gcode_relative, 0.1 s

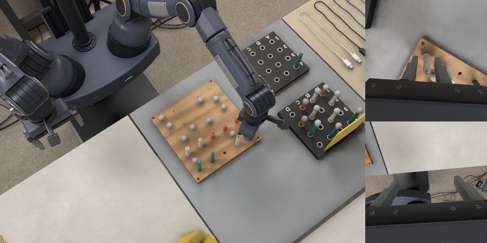R 385 -225 1060, 0 0 -100, 0 -100 0, 110. L 624 266 849, 0 0 -100, 43 -90 0, 32. Base. Camera 939 -141 2063, -36 19 -92, 56 83 -5

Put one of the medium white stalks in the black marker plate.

T2 G91 G1 X0.0 Y0.0 Z0.0 A0.0 B0.0 C0.0 S0.2
